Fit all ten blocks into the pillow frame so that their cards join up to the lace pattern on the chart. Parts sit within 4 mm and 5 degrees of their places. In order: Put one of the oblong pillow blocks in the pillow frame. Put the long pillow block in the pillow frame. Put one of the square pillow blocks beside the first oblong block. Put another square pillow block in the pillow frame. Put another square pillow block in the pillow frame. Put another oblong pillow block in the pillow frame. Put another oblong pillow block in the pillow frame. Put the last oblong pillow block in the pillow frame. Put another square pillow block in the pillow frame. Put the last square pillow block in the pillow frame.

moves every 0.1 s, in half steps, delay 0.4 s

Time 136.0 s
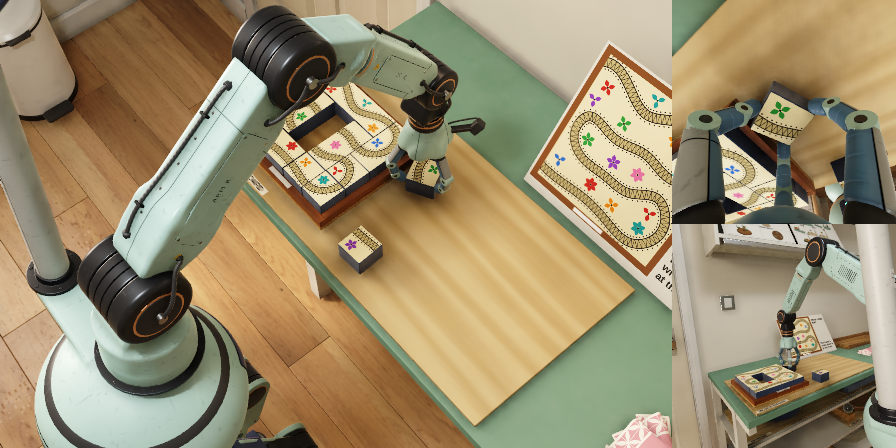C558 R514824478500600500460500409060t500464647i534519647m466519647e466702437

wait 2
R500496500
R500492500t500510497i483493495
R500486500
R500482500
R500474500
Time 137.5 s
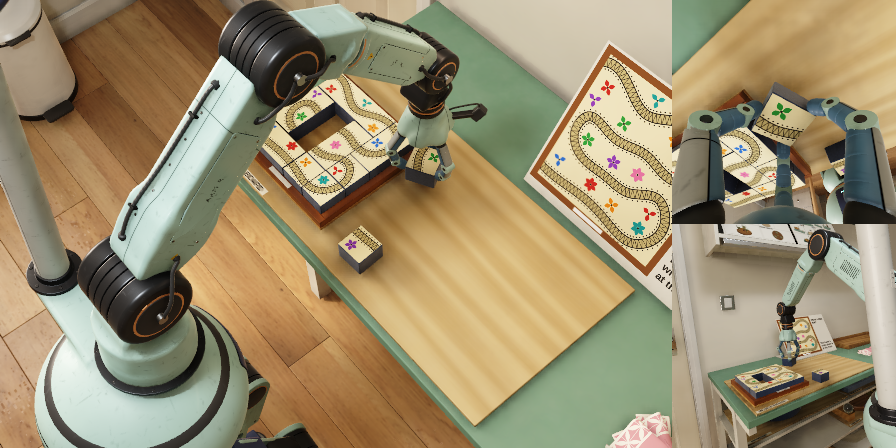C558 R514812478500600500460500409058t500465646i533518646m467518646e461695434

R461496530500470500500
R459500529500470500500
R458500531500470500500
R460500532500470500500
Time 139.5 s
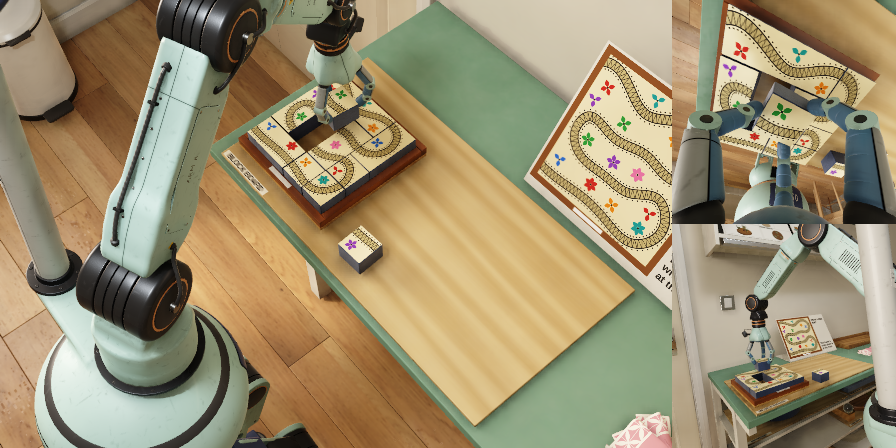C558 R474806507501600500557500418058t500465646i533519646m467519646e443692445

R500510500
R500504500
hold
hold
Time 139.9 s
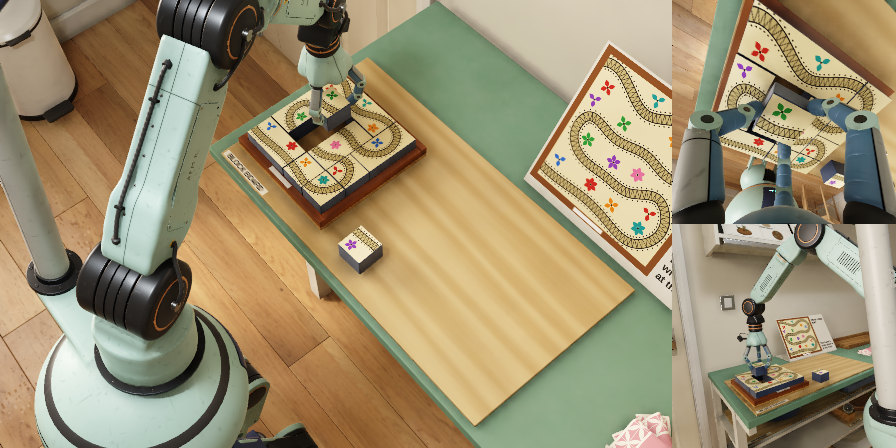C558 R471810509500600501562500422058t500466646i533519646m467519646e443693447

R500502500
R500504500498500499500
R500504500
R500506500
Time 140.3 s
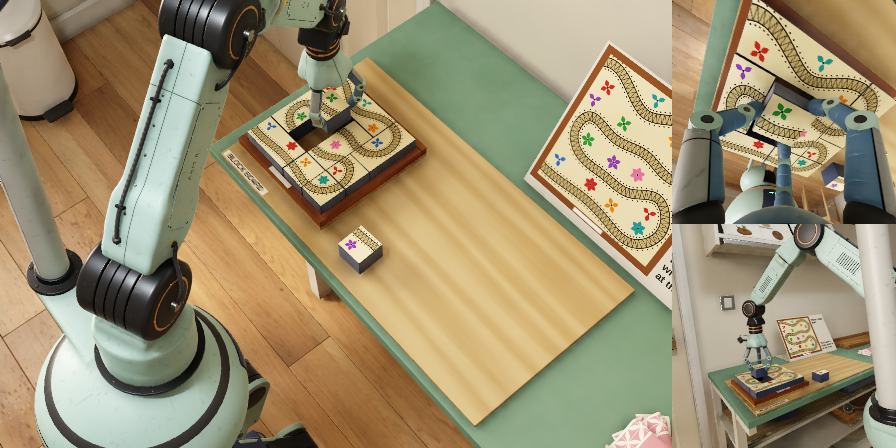C558 R471811509500600501562500422058t500466646i533519646m467519646e443694447

R500506500t500507498i480494494m520494494
R500506500
R500506500
R500506500i481495495m519495495
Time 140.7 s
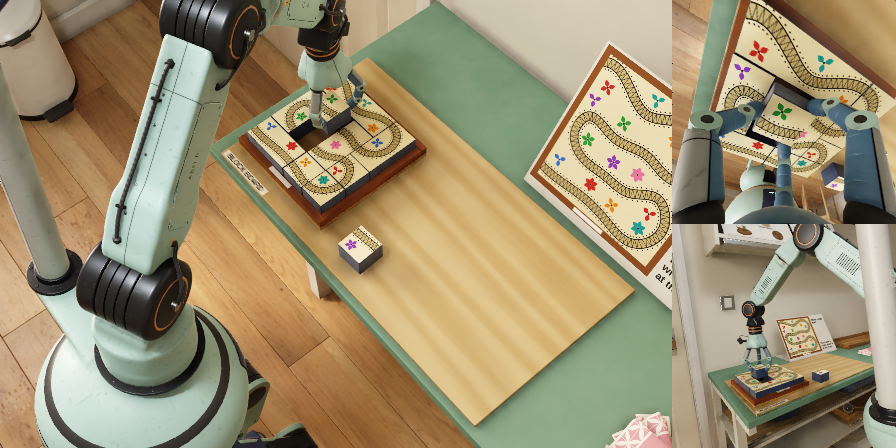C558 R471812509501600500562500422058t500466646i533519646m467519646e443694448

hold
hold
hold
R500502500
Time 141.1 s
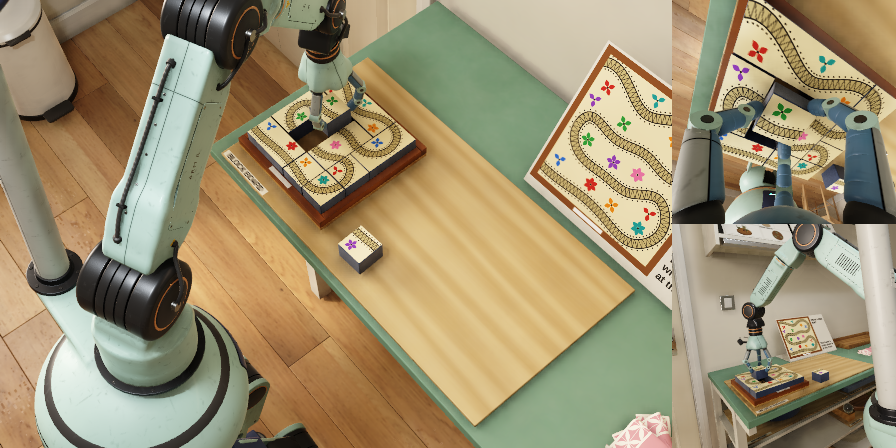C558 R471814509501600500562500422058t500466646i533519646m467520646e444695449

R502506501
R502510501
R502510501
R502510501
R502510501t500506498
R501510503
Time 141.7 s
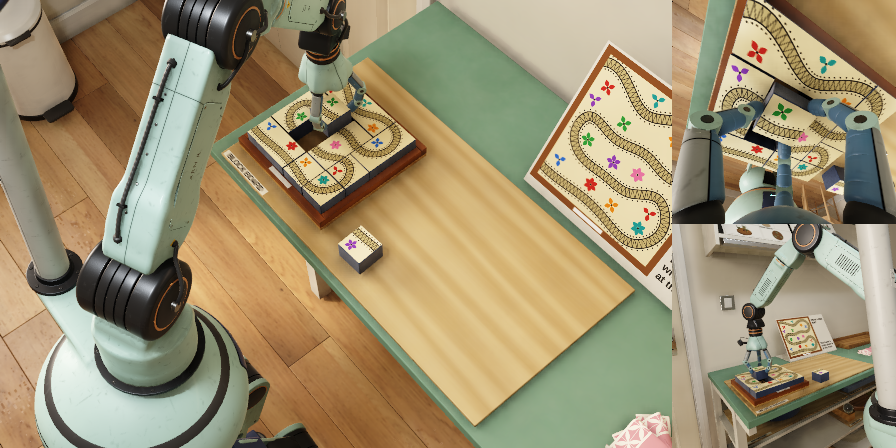C558 R472814509501600500562500422058t500466646i533520646m467520646e444695449

R501508503
R502508501
R504506501
R504504501
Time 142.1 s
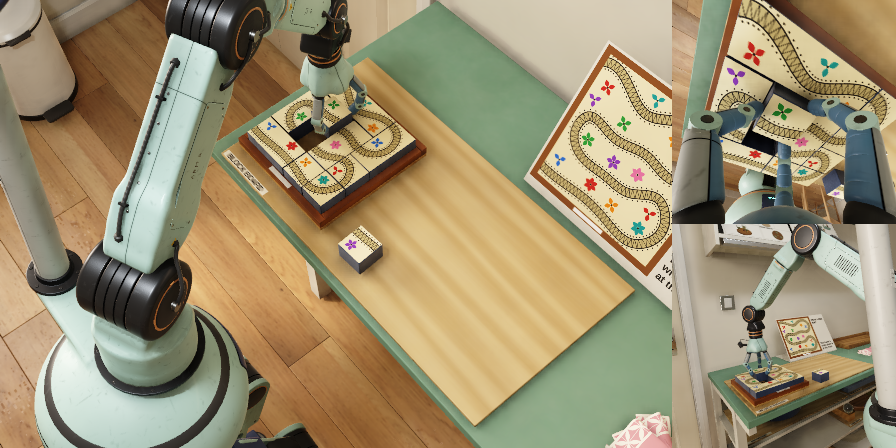C558 R472817510501600500562500422058t500466646i533520646m467520646e445697450

R502502501
Rt500506499
Ri480495494
hold
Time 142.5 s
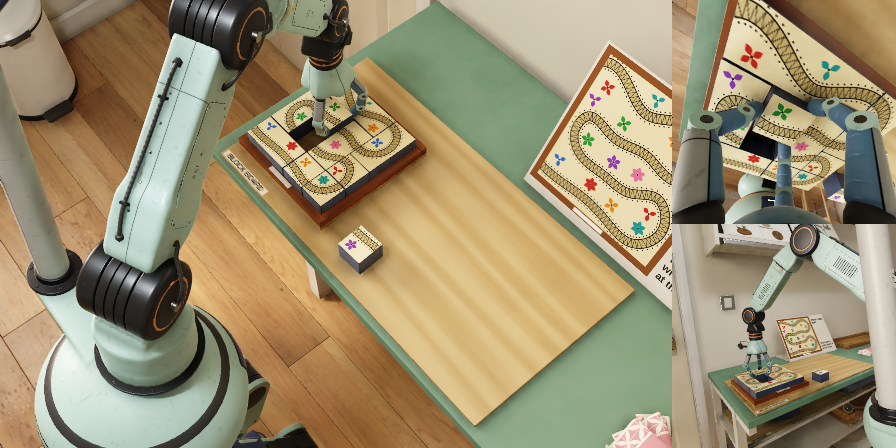C558 R472818510501600500562500422058t500466646i533520646m467520646e445698451

hold
Rt500503499i490497498m510498498
Rt500500499i500499500m501500500
Rt500498500i502501500m498501500
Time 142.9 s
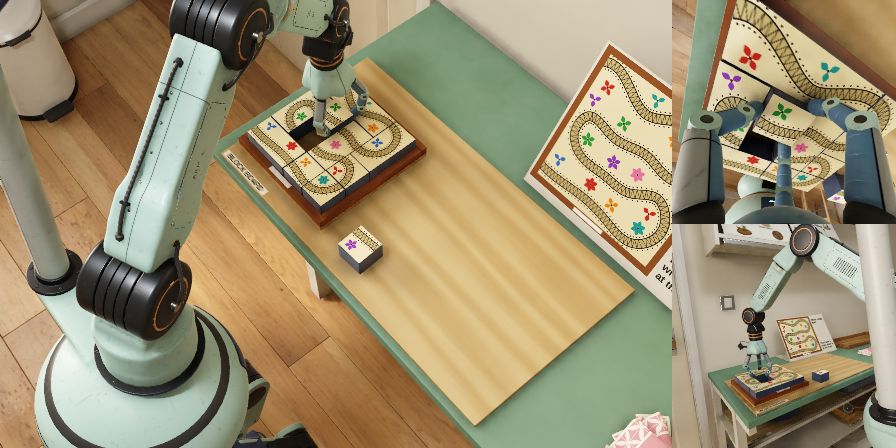C558 R473819510501600500562500422058t500466646i533520646m467520646e445698451

Rt500496500i503502500m497502500
Rt500491501i505504500m494503500
Ri505503500m494503500
Ri503501500m497501500
hold
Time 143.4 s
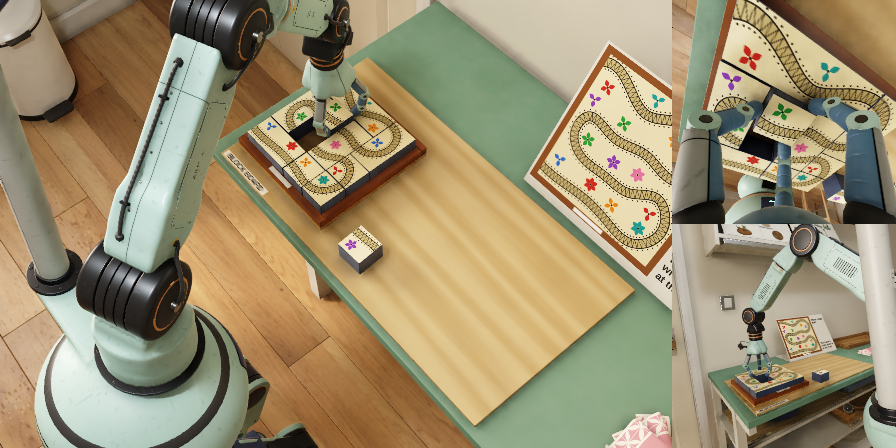C558 R473819510501600500562500422062t500464646i535520646m465521646e445698451

Rt500499500m501499500
Ri499500500
hold
hold
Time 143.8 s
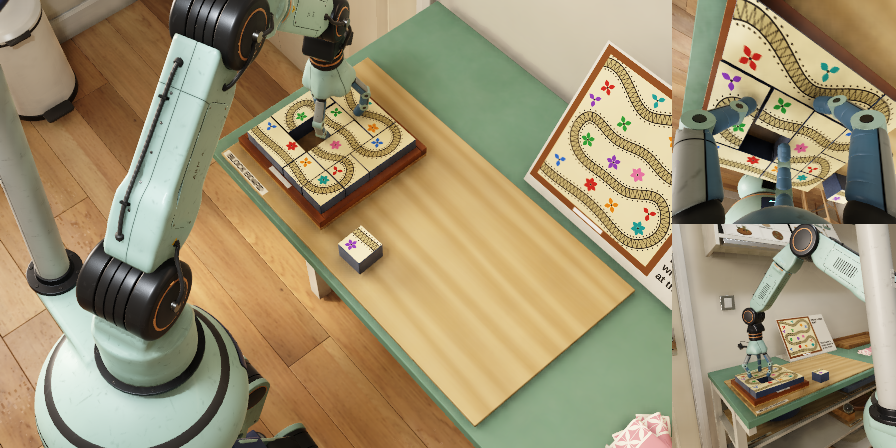C558 R473819510501600500562500422074t500455647i539523646m461523646e445698451

R500496500
R500488500
R500478500
R500472494
R505472472500498500500
R507476449t500498500i502501500m499501500
R510486431
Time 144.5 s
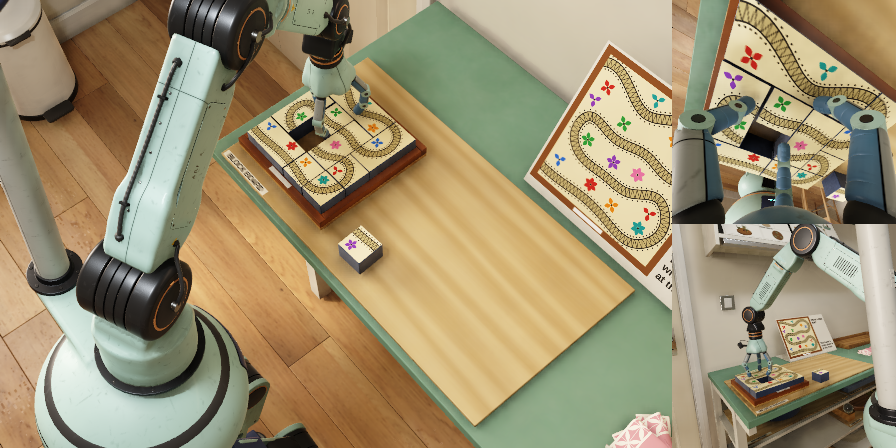C558 R473816510501600500562500422074t500455647i539523647m461523646e445697450

R513496422499498502500t500498500
R515500418
R515500418498498499500
R512500419
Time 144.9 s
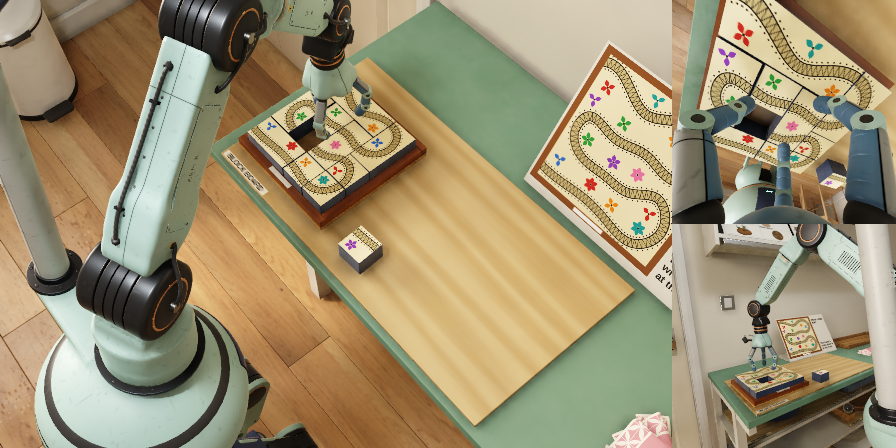C558 R474811500501600501563500422076t500454647i540523647m460523646e444690443

R513500417500498500500
R513500417
R513500417497498501500
R515500418
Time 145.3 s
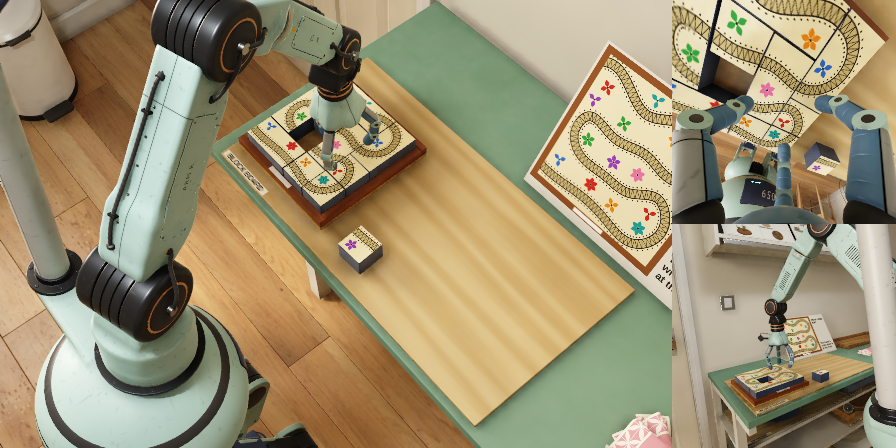C558 R477811484500600500564500423077t500453647i541524646m460523646e445685436

R515498418498498499500
R515498418
R515502418498498499500
R514510426
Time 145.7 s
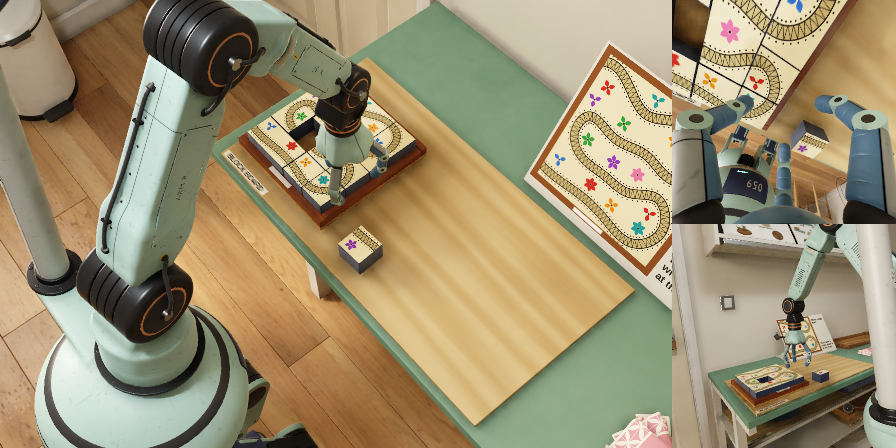C558 R480811466500600500565500424077t500453647i541524646m460523646e445681426

R510520435
R507534460500498500500
R501544486
R501542498
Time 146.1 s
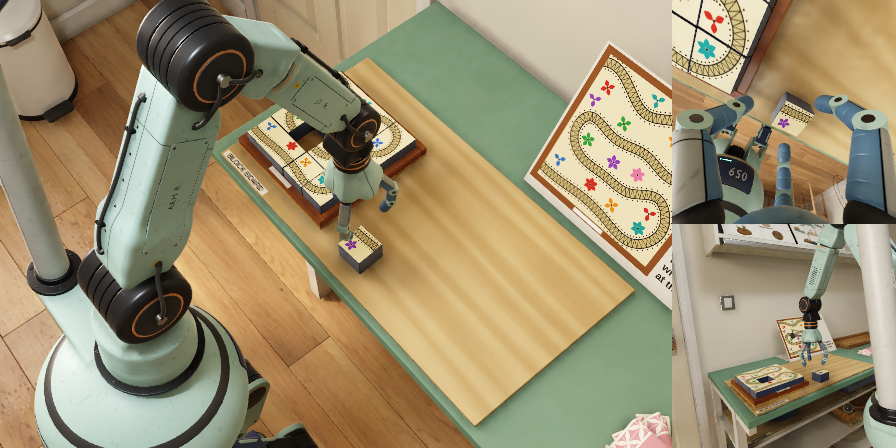C558 R484812446500600500566500425077t500453647i541524646m460523646e445677417

R500534500
R500524500
R500516500
R500508500
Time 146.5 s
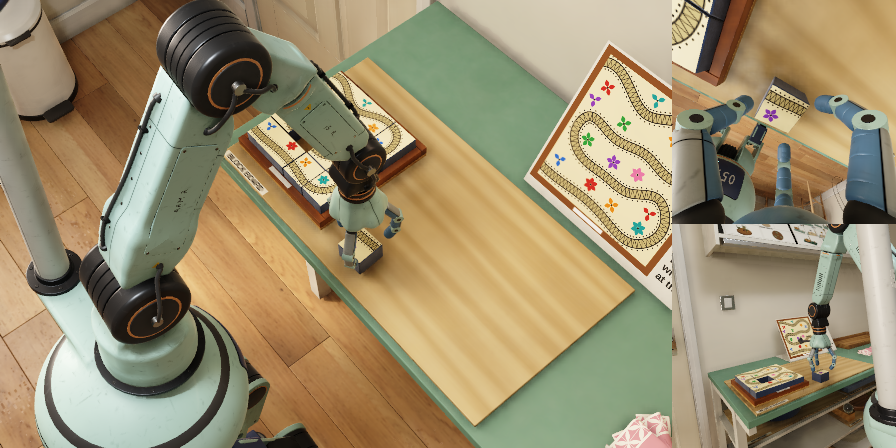C558 R485820441500600500567500426077t500453647i541524646m460523646e451681419

hold
hold
Rt500506500i495497500m505497500
Rt500512500i490494500m510494500
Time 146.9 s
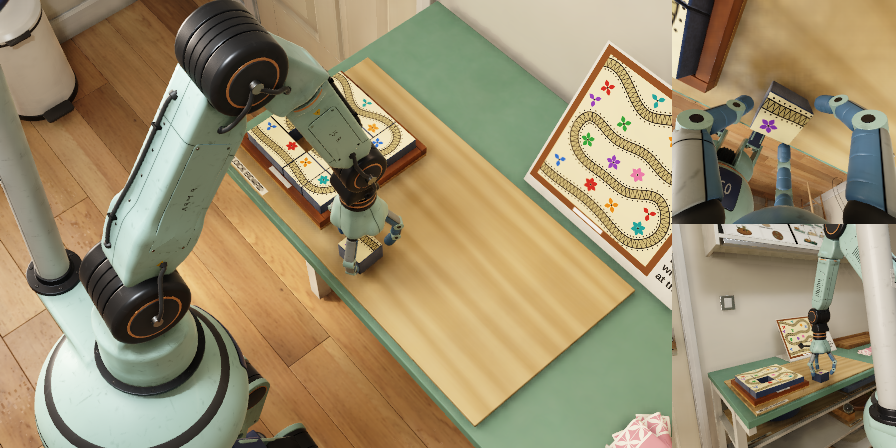C558 R485824441500600500567500426077t500453647i541524646m460523646e454683421

Rt500512500i490494500m510494500
Rt500512500i490494500m510494500
Rt500502499i496498499m504498499
Rt500506498i490495497m510495497
Rt500510496i483491494m517491494
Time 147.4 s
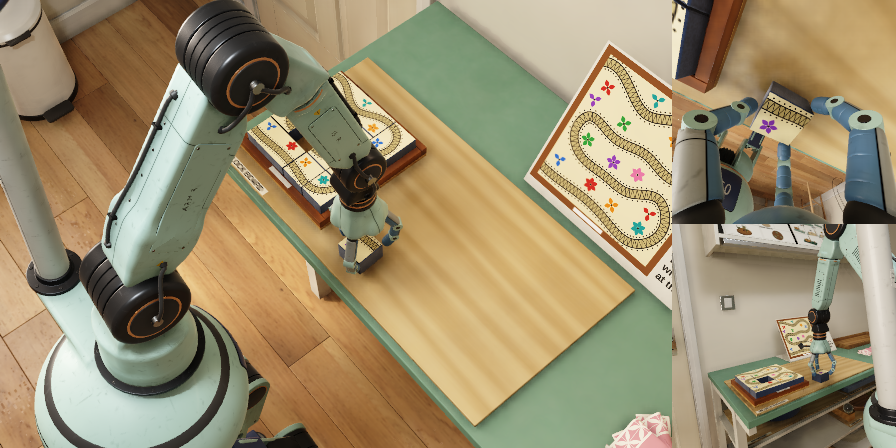C558 R485824441500600500567500426062t500462647i535520647m466520647e454683421

Rt500512496i482491494m518491494
Rt500511497
Ri483492495
hold
Rm518492495
hold
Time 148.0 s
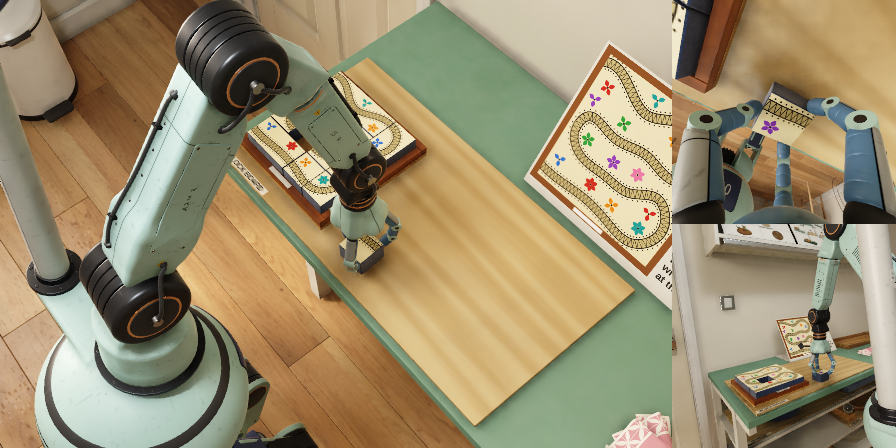C558 R485824441500600500567500426058t500465646i533519646m467518646e454683421

hold
R500496500
R500490500i482493495m518493494
R500480500
R500470500
R500460500
R498454499
R499448502500498500500
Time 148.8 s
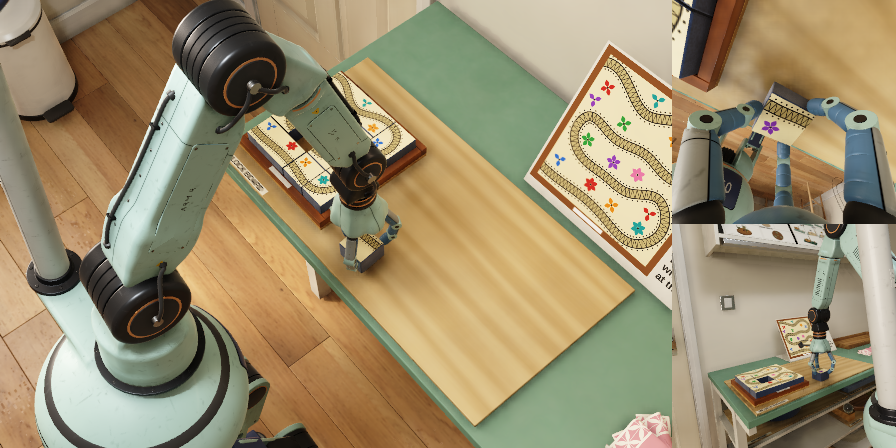C558 R485822441500600500567500426058t500465646i533519646m467518646e452681420

R500446506500494500500
R495464513499482502500i482494495m518493495
R491482522499468502500
R492494527500462500500
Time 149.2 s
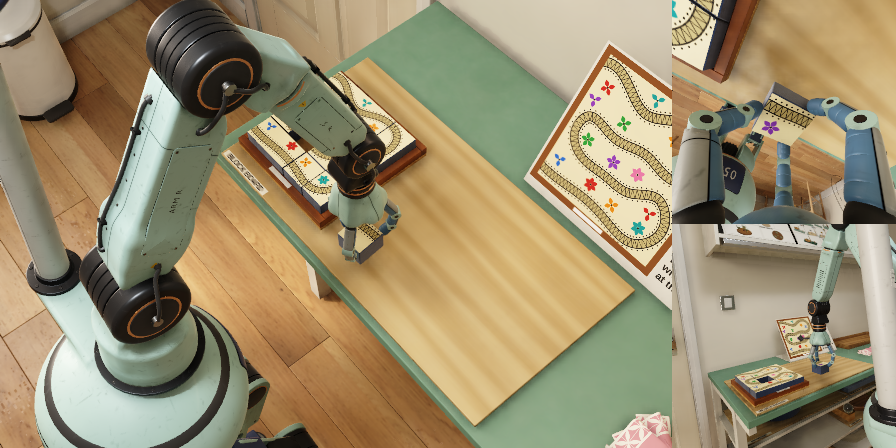C558 R485812441500600501567500426058t500465646i533519646m467519646e445676415

R490498526500462500500
R490500526500462500500
R490500526500462500500i482494495m519494495
R490500526500462500500
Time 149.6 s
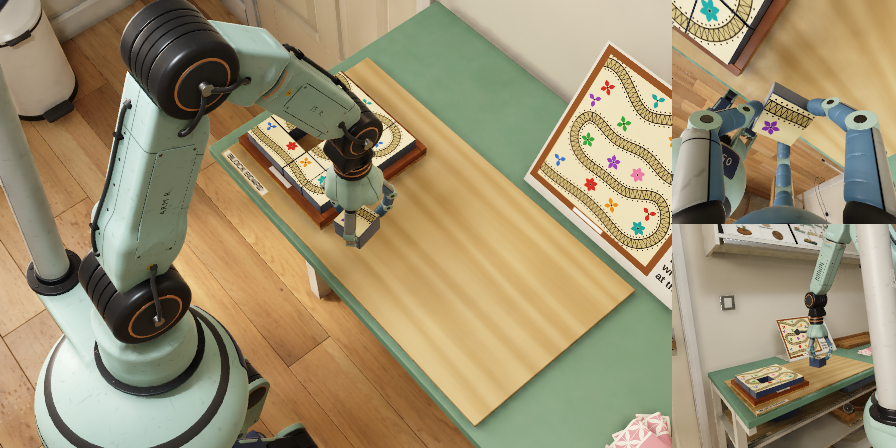C558 R483807445500600500579500438058t500465646i533519646m467519646e441674414

R490502526500462500500
R490502526500462500500
R490500526502462501500
R490498526502462501500
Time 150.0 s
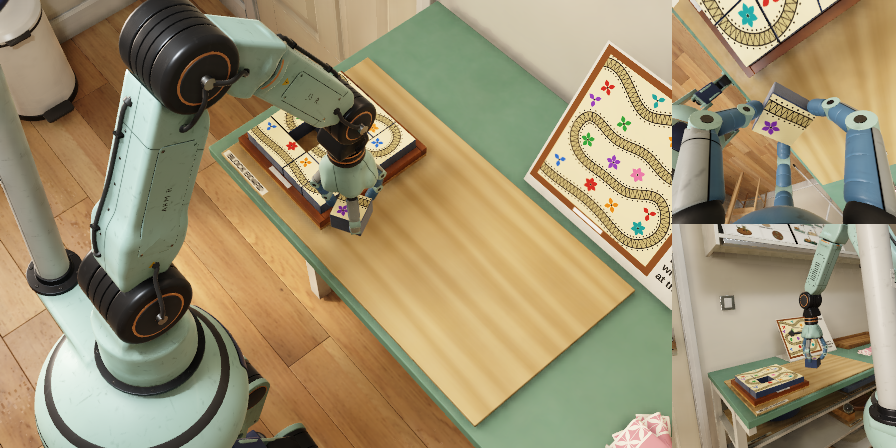C558 R481806450500600500593500464058t500465646i533519646m467519646e441675416

R492500525500464500500
R492500527500462500500
R490500526500462500500t500508498i481494495m520493494
R488500525500462500500
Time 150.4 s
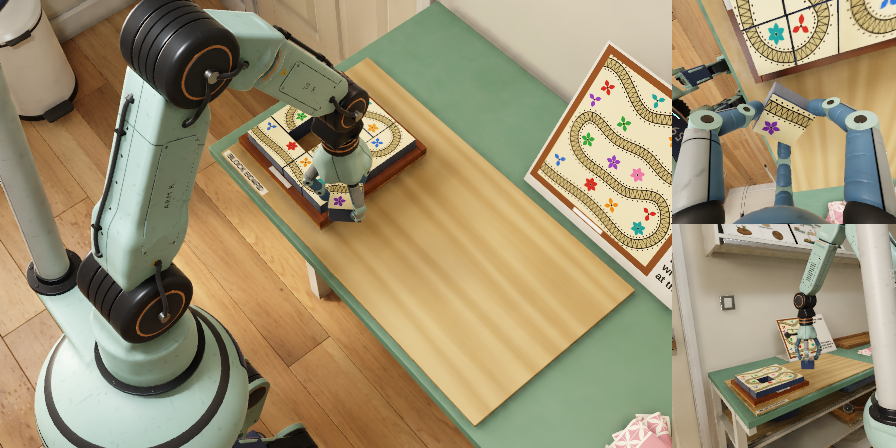C558 R479807457500600500600500495058t500465646i533520646m467519646e440676418

R490500526500462500500
R490500526502462501500
R491500524502464501500
R490500526500462500500
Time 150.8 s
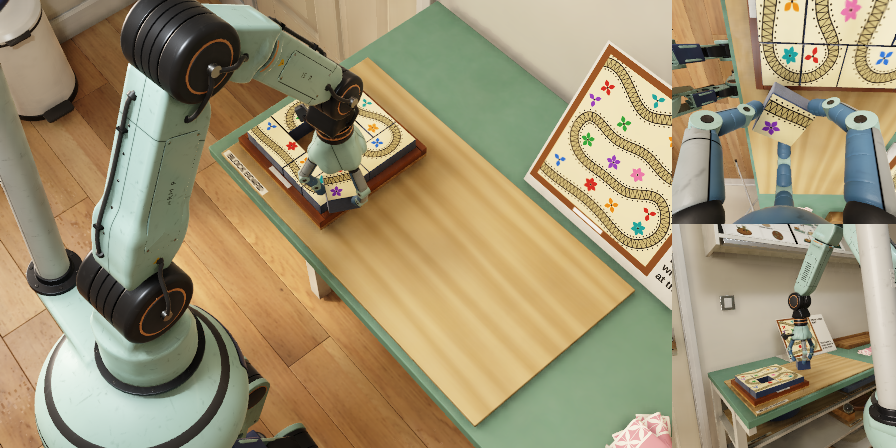C558 R476807462500600500597500524058t500465646i533520646m467519646e440676421

R490500526500462500500m519494494
R491500524500464500500
R490500526500462500500
R490500526500462500500
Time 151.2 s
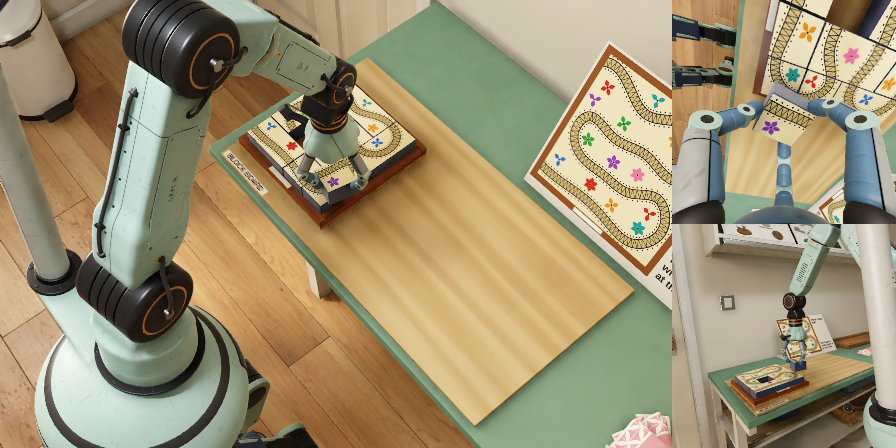C558 R474807468500600500586500551058t500465646i533520646m467519646e440677423

R490500526500462500500
R492500527500462500500
R492500527502462501500
R491500524502462501500
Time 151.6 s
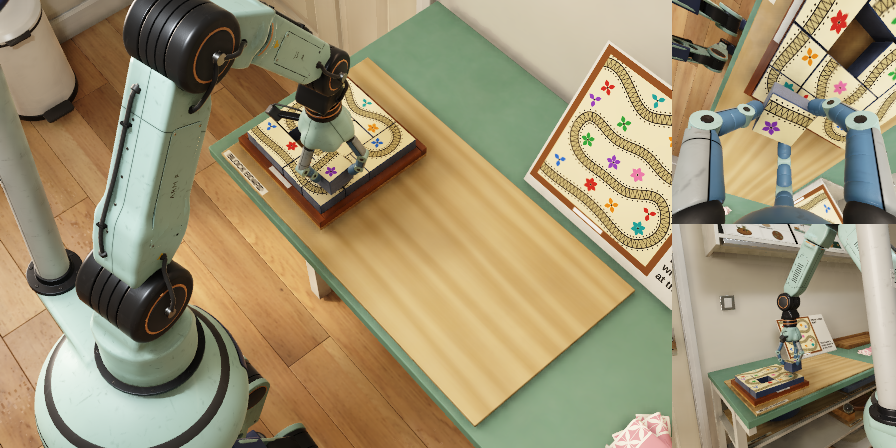C558 R472807474500600500568500574058t500465646i533520646m467519646e440678426

R491500524500464500500
R490500526500464500500t500507498i480495494m520494494
R490500526500462500500
R490500526500462500500
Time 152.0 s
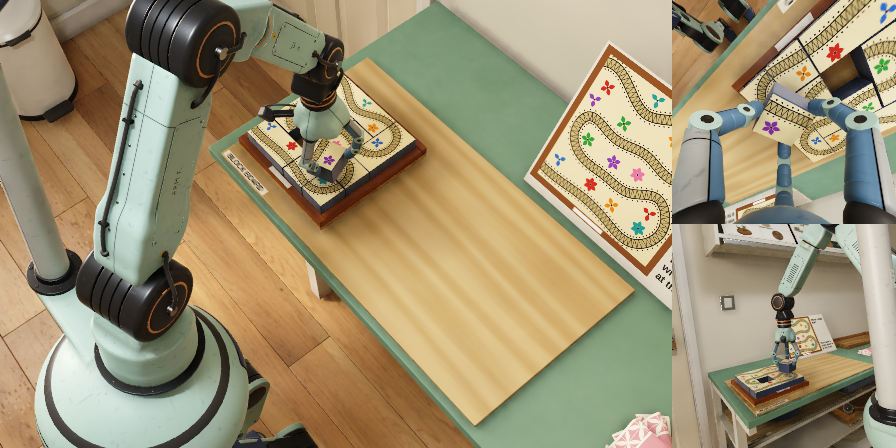C558 R470807479500600501543499590058t500465646i533520646m467519646e440680429

R490500526500462500500
R491500524500462500500i481495494m520495494
R490500526500462500500
R490500526500462500500t500506498
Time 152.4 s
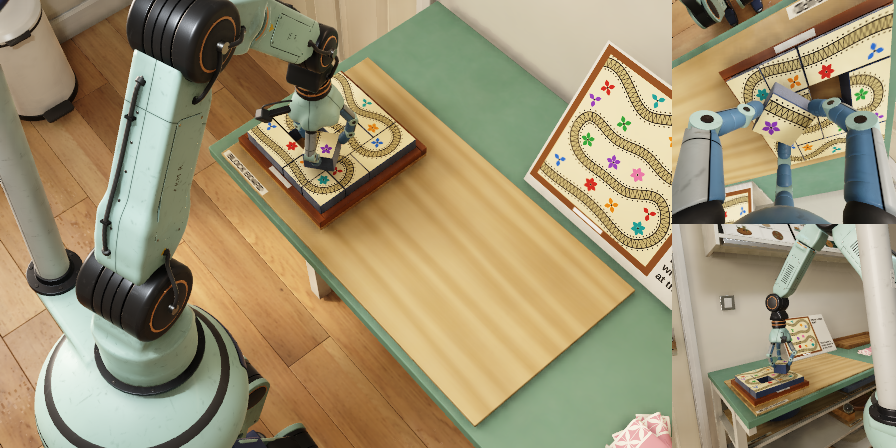C558 R467807485500600500516500599059t500465646i533520646m467519646e439681432

R490500526502464501500i481495495
R490500526502464501500
R490500526500462500500
R491500524500462500500i480495495
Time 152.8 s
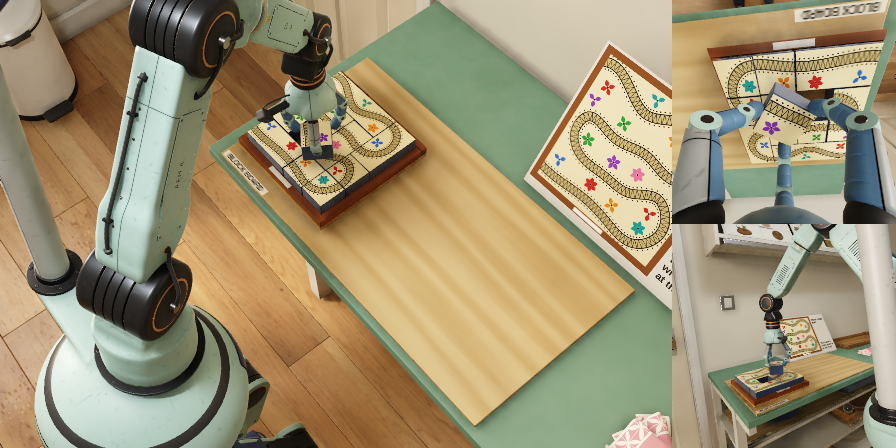C558 R465807491500600500487500599059t500466646i533520646m467520646e439683435

R491500524500464500500
R491500522500466500500
R492504520500470500500
R496512516502480501500t500505499
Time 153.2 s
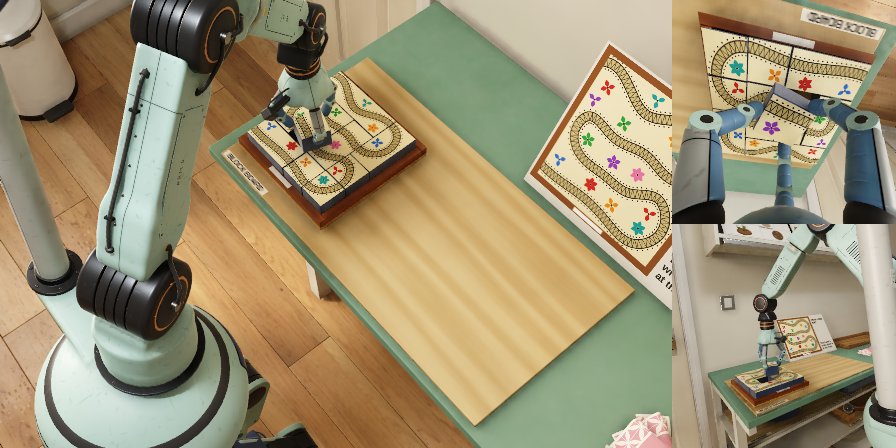C558 R463807496500600500460500591059t500466646i533520646m467520646e438684438

R496520509502486501500m520495494
R498520506
R499514502
R500506500
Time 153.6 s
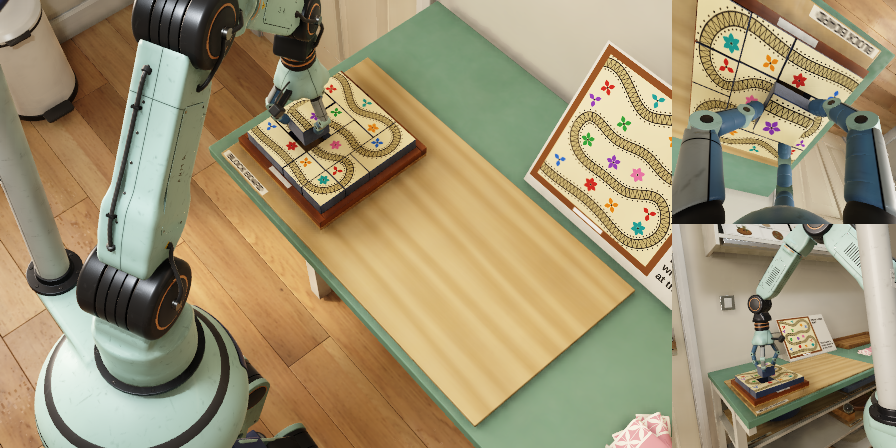C558 R461808501500600500441500580059t500466646i533520646m467520646e438686441

hold
hold
R500502500
R500504500
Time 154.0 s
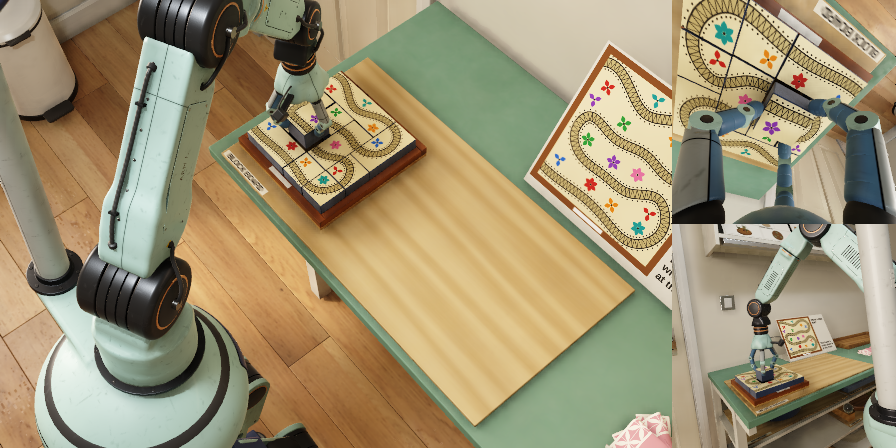C558 R461811501499600501438499579059t500466646i533520646m467520646e439688443

R500504500
R500506500
R500506500t500505499
R500506500
R500506500
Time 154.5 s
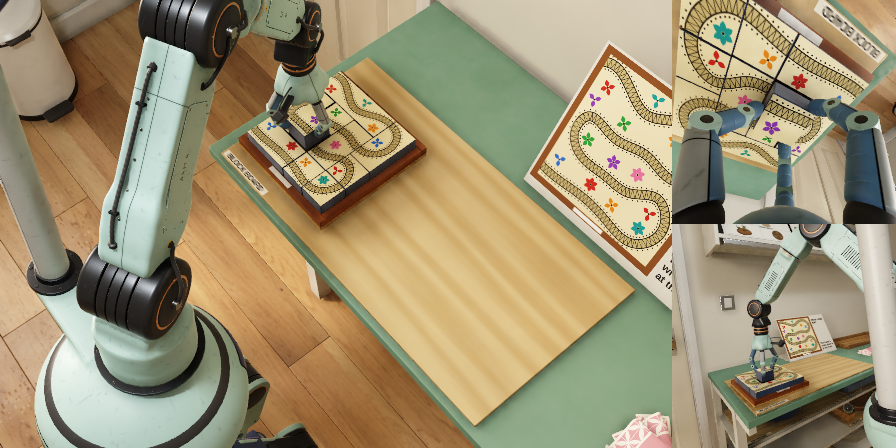C558 R461812501499600501438499579059t500466646i533520646m467520646e439688443

hold
R500504500
hold
hold
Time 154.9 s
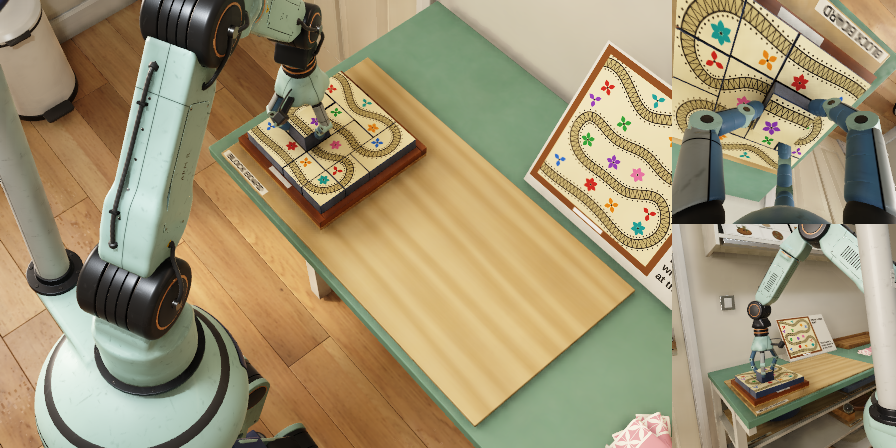C558 R461813501499600501438499579059t500465646i533520646m467520646e439689444

hold
hold
R500504500
R498508499
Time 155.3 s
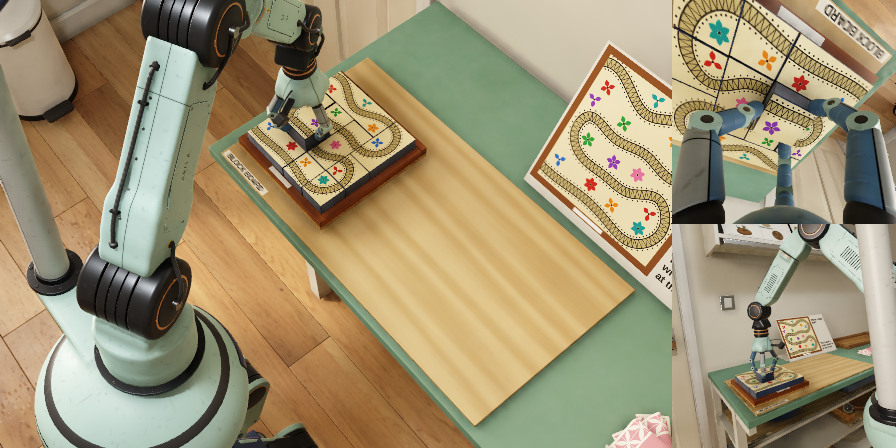C558 R461814501499600501438499579059t500465646i533520646m467520646e439689444

R498510499
R500510500
R500510500
R500510500
R500510500
R500508500
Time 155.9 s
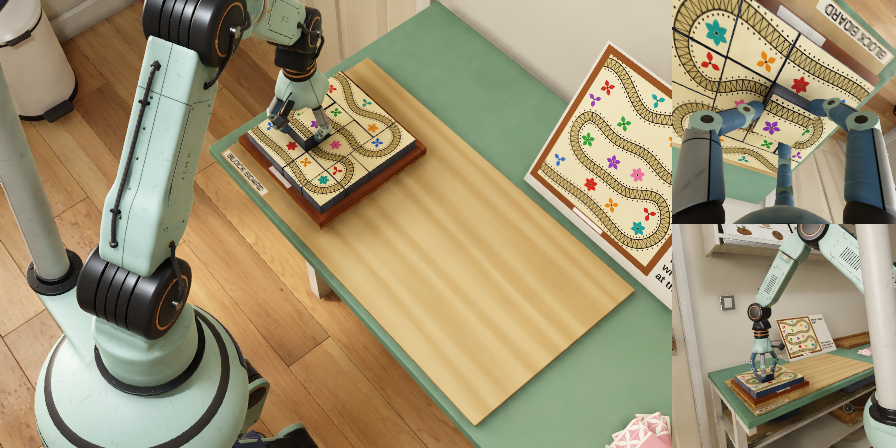C558 R461815501499600501438499579059t500465646i533520646m467520646e440690445

R500508500
hold
R500502500
hold
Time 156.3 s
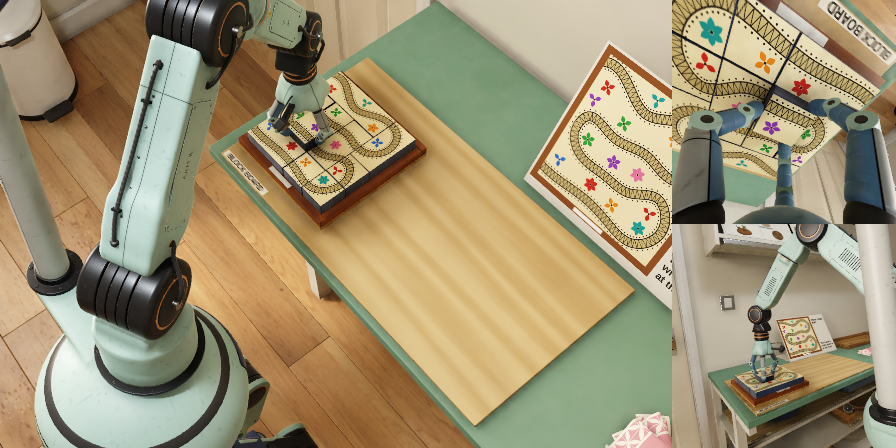C558 R461817501499600501438499579059t500465646i533520646m467520646e440691446

hold
hold
hold
Rt500502500i490498498m510498498
Rt500499500i499500500m501500500
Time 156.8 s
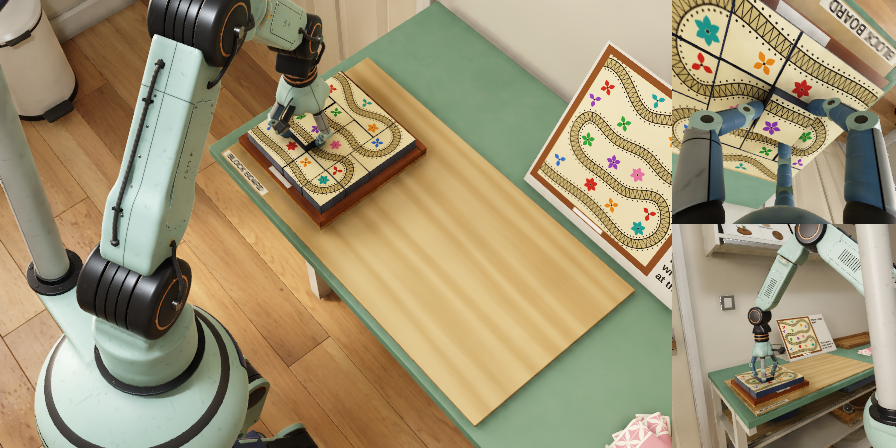C558 R461818501499600501438499579060t500465646i534521646m466520646e440691446

Rt500498500i502501500m498501500
Rt500496500i503502500m497502500
Rt500492500i506503500m495503500
Rt500492500i506503500m495503500
Ri502501500m497501500
Rm499500500
Ri499499500
hold
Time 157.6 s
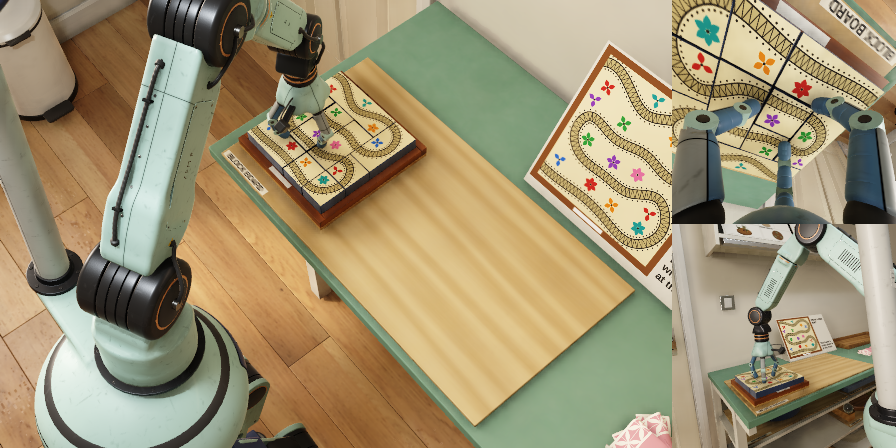C558 R461818501499600501438499579072t500458646i539523646m462523647e440691446

hold
R500496500
R500490500t500493500i505503500m495503500
R501480498t500481500i515509500m485509500
R501470498t500471500i525514500m475514500
R501462496t500470500i526515500m473515500
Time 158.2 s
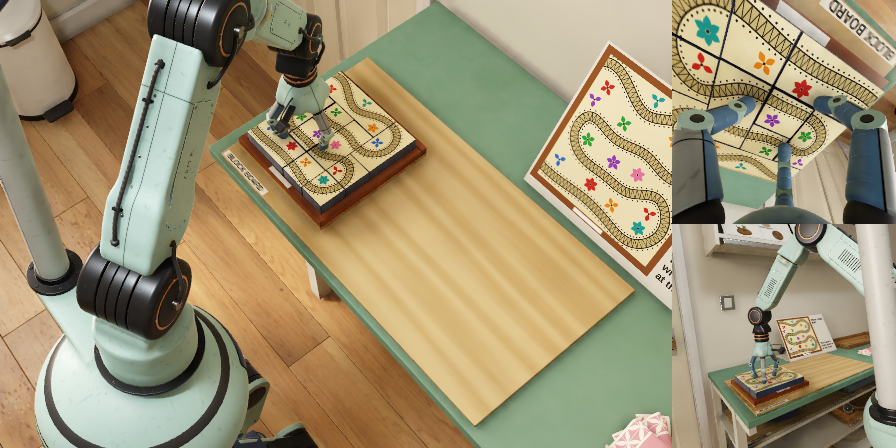C558 R461818501499600501438499579075t500455646i539523646m461523647e440691446

R500454494498498499500t500479500i519511499
R502448490t500491500
R501448487500500500500t500497500
R501448481
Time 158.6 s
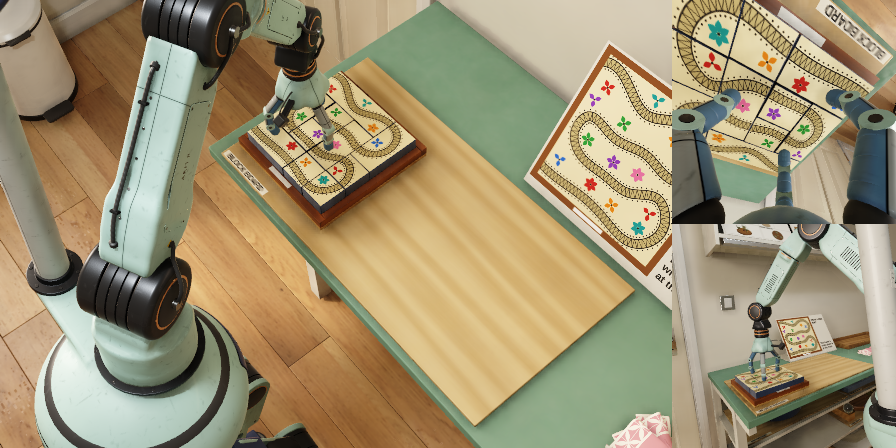C558 R461812501500600501438499579127t500428647i561535647m439536648e439688443

R501448477
R500448472
R502452468
R503456465
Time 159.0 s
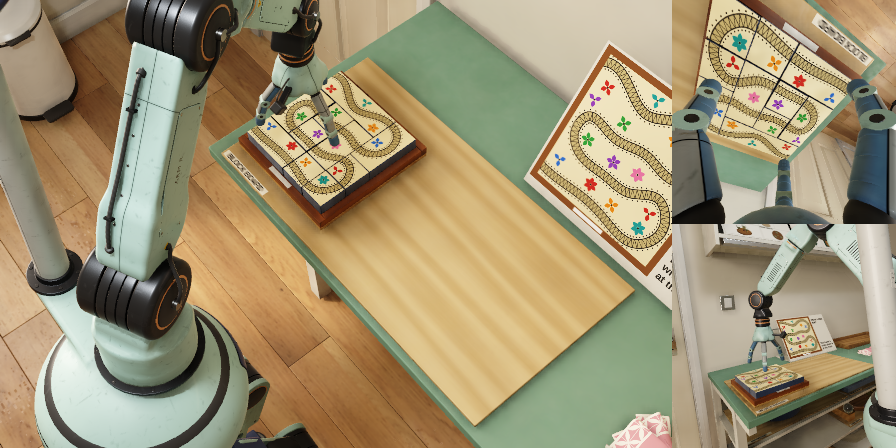C558 R461802499500600501438499578142t500418647i571541646m429541647e437684438

R503458460
R502460456
R504462452
R504468450
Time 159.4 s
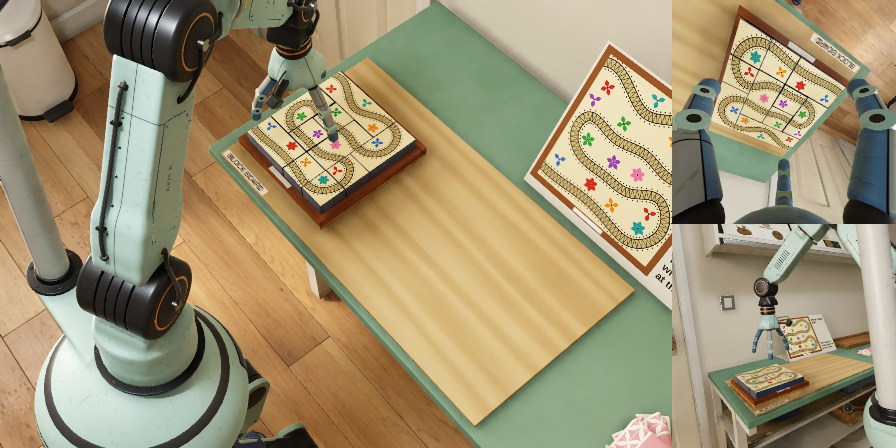C558 R462790491500600501438499578142t500417647i571541646m429541647e433676426

R503472449
R503476449
R504480452
R504486457
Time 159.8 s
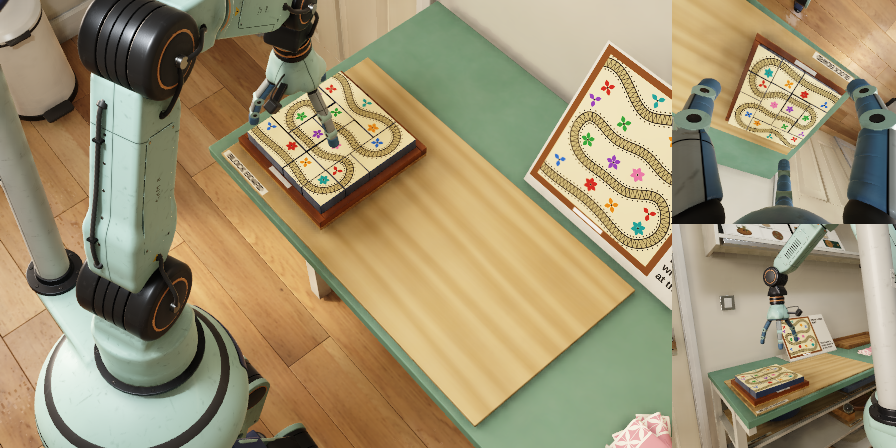C558 R462782482500600501438499578142t500417647i571541646m429541647e430672418

R504492463498500499500
R502496473
R500500483
hold
